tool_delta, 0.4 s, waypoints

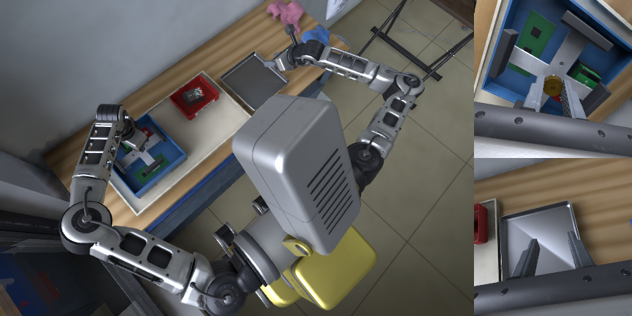R 182 813 680, -45 76 47, 72 0 69, 45. L -279 823 319, 0 100 0, -88 0 47, 27. Base. Camera 1746, 6 94 33, 100 -6 0

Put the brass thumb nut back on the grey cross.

R469552527499499499503 L501500499500500501473 B500500500
